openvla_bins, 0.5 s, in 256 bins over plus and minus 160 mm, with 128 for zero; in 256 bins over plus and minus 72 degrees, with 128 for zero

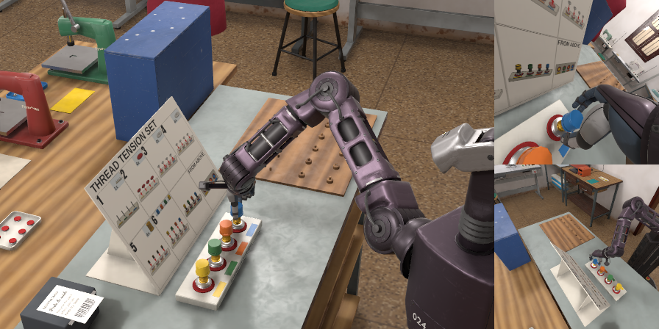R -27 105 1697, 1 82 57, 4 -57 82, 45, tips 12 10 104, 20 68 105, 5 68 105, -8 33 52, -18 33 47. Base. Camera 1127, -2 -82 -57

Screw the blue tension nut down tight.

128 128 128 126 54 77 144 128 128 128 128 128 128 128 128 128 128 129 130 128 128 130 128 128 128
